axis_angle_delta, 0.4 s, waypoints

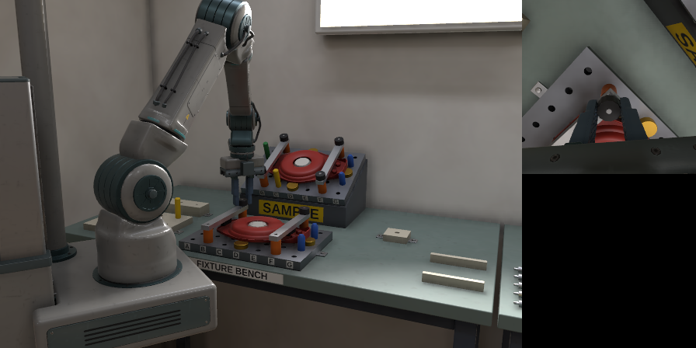R 420 315 83, 0 1 -100, 100 -3 0, 27. Base. Camera -140 -925 455, 44 87 -22, 90 -45 0

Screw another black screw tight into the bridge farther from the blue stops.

position: -0.1 0.0 0.0; rotation: -0.02 0.01 1.00 0.5; gripper: 3.8
base: 0.0 0.0 0.0
